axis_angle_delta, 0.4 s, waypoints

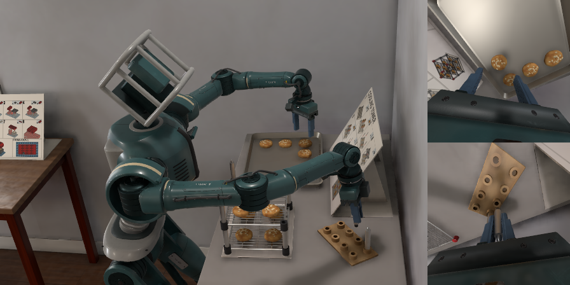R 638 -58 105, 16 -4 -99, 28 96 0, 14. L 473 456 115, 0 0 -100, -71 71 0, 68. Base. Camera 539 -1399 1127, -19 85 -49, 98 16 -11

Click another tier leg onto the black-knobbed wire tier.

right position: -9.6 7.7 8.5; rotation: -0.14 0.93 -0.33 0.2; gripper: 0.0
left position: 0.0 0.0 0.0; rotation: -0.45 0.31 0.84 0.1
base: 0.0 0.0 0.0
